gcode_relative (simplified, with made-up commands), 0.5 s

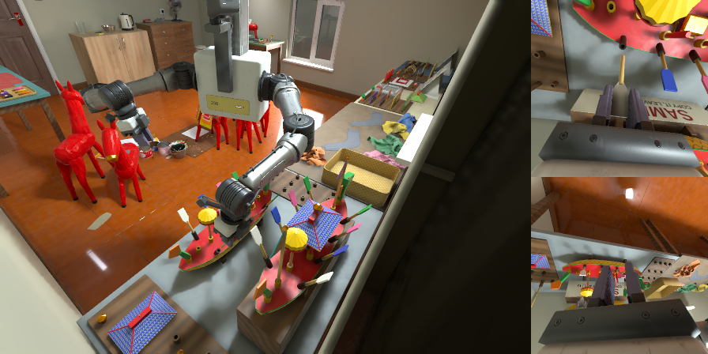R 473 -158 1080, -13 24 -96, -99 -14 10, 20. L 690 254 957, -4 -12 -99, -93 36 0, 23. Base. Camera 1121 453 1552, -76 -19 -62, -27 96 4

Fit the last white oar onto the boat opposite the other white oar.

T1 G91 G1 X0.0 Y0.0 Z0.0 A0.0 B0.0 C0.0 S20.2
T2 G91 G1 X-3.1 Y-9.3 Z-20.9 A-0.2 B0.5 C0.3 S1.3
